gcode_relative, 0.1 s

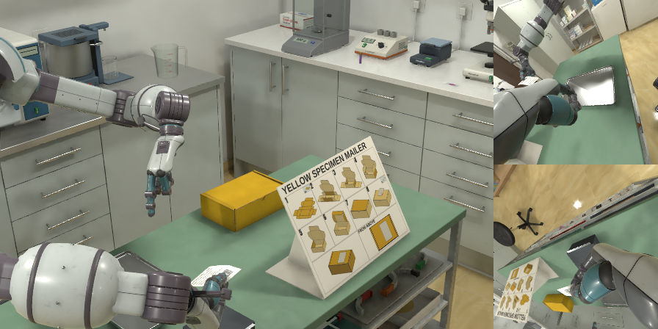R 756 -455 1087, 24 97 0, 0 0 -100, 0, tips 22 51 152, 26 65 154, 8 56 79. L 565 18 1036, 10 -2 -99, 14 99 0, 0, tips 44 -96 117, 40 -136 150, 7 -50 80. Base. Camera 886 -1625 1905, -5 90 -42, 100 5 -2

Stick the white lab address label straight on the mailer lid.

T1 G91 G1 X-5.8 Y8.1 Z-0.8
T2 G91 G1 X2.0 Y5.0 Z1.2 A0.3 B-1.4 C-0.5 S0.0
